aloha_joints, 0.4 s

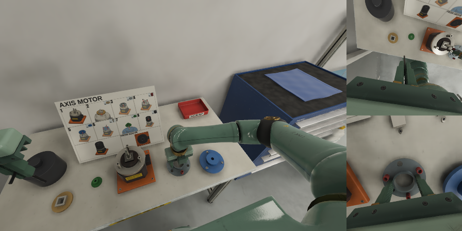R joints 56 33 -87 101 83 -95 99, 382 -135 18, 0 -1 -100, 0 -100 1, 58. L joints 123 65 -112 131 133 -103 95, 345 268 311, 1 0 -100, 0 -100 0, 4. Torso joints 410. Base. Camera 120 -25 628, 66 -21 -72, -31 -95 0
[2.143, 1.128, -1.959, 2.285, 2.328, -1.792, 1.664, 0.04, 0.969, 0.576, -1.515, 1.755, 1.447, -1.659, 1.725, 0.52, 0.410, 0.000, 0.000, 0.000]

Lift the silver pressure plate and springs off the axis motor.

[2.144, 1.128, -1.959, 2.285, 2.329, -1.793, 1.664, 0.00, 0.969, 0.575, -1.515, 1.753, 1.446, -1.658, 1.724, 0.63, 0.410, 0.000, 0.000, 0.000]
